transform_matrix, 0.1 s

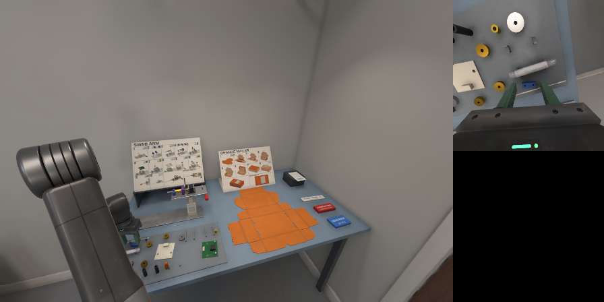R 549 -14 43, 0 0 -100, 61 79 0, 50. Camera -96 -58 707, 71 -58 -40, -63 -78 0
matrix: -0.791 0.612 0.000 0.549 0.612 0.791 -0.001 -0.014 -0.001 -0.001 -1.000 0.043; gripper: 0.050

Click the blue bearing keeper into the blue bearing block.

matrix: -0.795 0.606 -0.001 0.549 0.606 0.795 -0.001 -0.014 0.000 -0.002 -1.000 0.027; gripper: 0.043
